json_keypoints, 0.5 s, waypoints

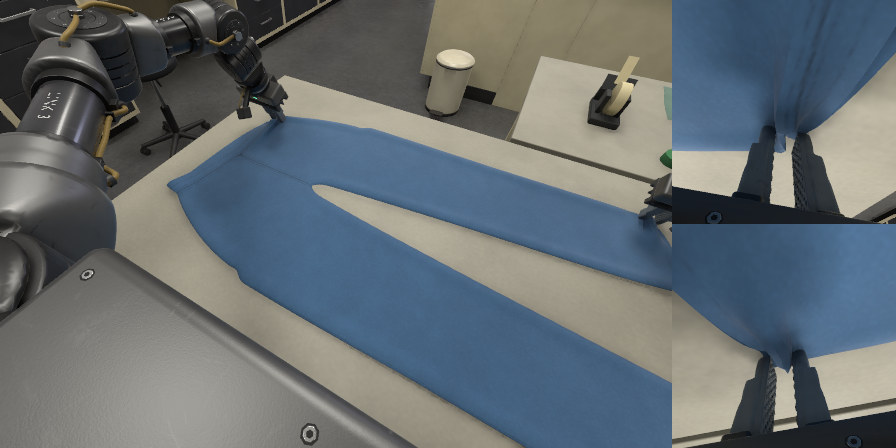R 775 -317 17, 43 -1 -90, 1 100 0, 15. L 681 547 18, 43 0 -90, 1 100 1, 16. Base. Head 30 52. Camera 113 37 495, 54 31 -79, 50 -87 0
{"right": {"points": [722.7, -315.9, 125.5, 774.5, -334.5, 17.5, 774.9, -299.6, 17.3]}, "left": {"points": [629.6, 546.3, 126.1, 681.1, 564.4, 17.8, 680.9, 528.9, 17.6]}, "base": [0.0, 0.0, 0.000], "head": [0.523, 0.906]}

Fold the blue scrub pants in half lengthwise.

{"right": {"points": [724.1, -309.4, 121.8, 775.0, -323.7, 13.1, 775.3, -295.6, 13.3]}, "left": {"points": [630.3, 539.7, 122.0, 681.8, 553.6, 13.7, 681.6, 526.5, 13.5]}}
